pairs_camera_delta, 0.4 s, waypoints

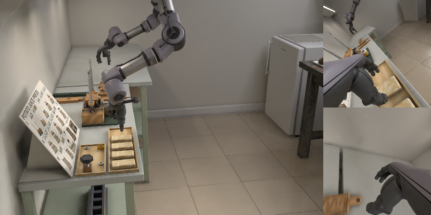R -378 -299 2427, 2 93 37, -81 -21 56, 66, tips 15 6 124, 24 87 125, 5 87 125, -11 40 66, -27 38 59. L -176 75 1622, 1 93 38, 11 37 -92, 60, tips 15 -9 125, 24 -84 125, 5 -84 125, -11 -40 66, -27 -37 60. Base. Camera 757, -2 -93 -37

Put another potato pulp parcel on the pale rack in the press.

R: position x=+0 y=+0 z=+0 grip=+1 thumb thumb_x=+0 thumb_y=-1 thumb_z=+0 index index_x=+0 index_y=+0 index_z=+0 middle middle_x=+0 middle_y=+0 middle_z=+0 ring ring_x=+0 ring_y=+0 ring_z=+0 little little_x=+0 little_y=+0 little_z=-1 | L: position x=-5 y=+51 z=+21 rotation rx=+0.0 ry=+0.0 rz=+0.0 grip=-1 thumb thumb_x=+0 thumb_y=+0 thumb_z=+0 index index_x=+0 index_y=+0 index_z=-1 middle middle_x=+0 middle_y=+1 middle_z=+0 ring ring_x=+0 ring_y=+0 ring_z=+1 little little_x=+0 little_y=+0 little_z=+0 | base forward=+0 left=+0 turn_left=+0.0
